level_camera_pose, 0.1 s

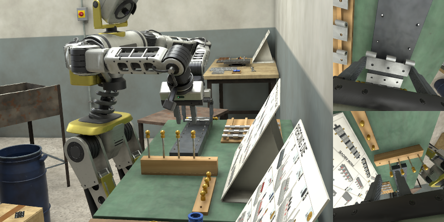R 41 306 1256, 10 85 52, -98 0 19, 33. L 107 452 1853, 0 100 0, -98 0 19, 100. Base. Camera 511, -1 22 98, 100 5 0
R510576564510585552402500519033 L527613713500600500402500519100 B500500500

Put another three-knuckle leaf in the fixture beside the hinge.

L527614713500600500402500519091
